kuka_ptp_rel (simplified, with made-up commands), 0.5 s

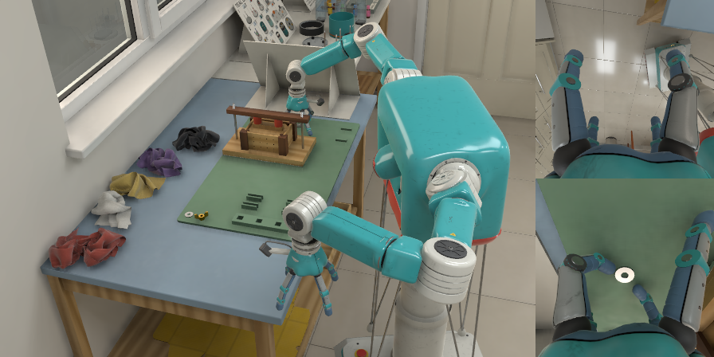R joints 13 95 -40 80 102 -62 -34, 320 -672 12, 0 0 -100, 92 38 0, 36, tips 0 -25 111, 95 0 110, 0 25 111, -94 0 111. L joints 66 92 -52 117 -77 93 -18, 384 397 217, 0 0 -100, 51 -86 0, 126, tips 0 73 123, 73 0 123, 0 -73 123, -73 0 123. Torso joints 405. Base. Camera 460 1419 1224, -1 -82 -57, -100 5 -6

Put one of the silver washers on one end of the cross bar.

R: PTP_REL {A1 0.09, A2 -0.59, A3 -0.12, A4 -0.50, A5 -0.35, A6 0.07, A7 -0.14}
R: GRIP(36.3)
